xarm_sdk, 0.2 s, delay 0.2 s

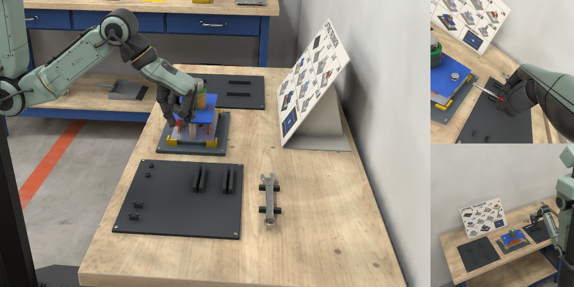R 455 -8 990, 0 0 -100, 100 -5 0, 1, tips 19 42 148, 22 70 150, 8 54 76, -13 51 67. Base. Camera 643 -1076 1512, -8 88 -47, 100 10 1
arm.set_servo_cartesian([455.4, -8.0, 990.5, 179.7, 0.1, 87.1])
arm.set_gripper_position(9)
arm.move_thumb(19.5, 41.8, 148.1)
arm.move_index(22.2, 70.0, 149.7)
arm.move_middle(8.2, 54.2, 75.5)
arm.move_ring(-13.3, 51.4, 67.0)
base.move(0.0, 0.0, 0.0)

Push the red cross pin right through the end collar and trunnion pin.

arm.set_servo_cartesian([469.3, 69.4, 1005.8, 179.4, -0.4, 86.4])
arm.set_gripper_position(0)
arm.move_thumb(21.4, 57.5, 143.2)
arm.move_index(24.3, 55.1, 144.0)
arm.move_middle(8.2, 53.3, 76.1)
arm.move_ring(-13.3, 50.6, 67.6)
